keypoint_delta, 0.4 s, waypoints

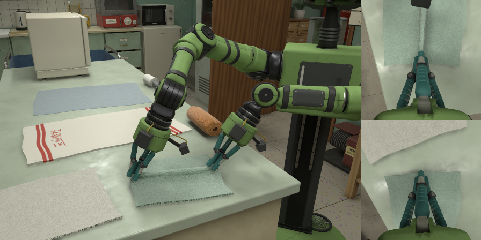R -118 434 686, -41 90 -11, -62 -19 76, 7. L 89 431 731, -56 82 -14, -59 -27 76, 6. Camera 466, 0 38 92, 100 0 0

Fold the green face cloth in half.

R554424496504495477501500487 L557423483505501484498494488
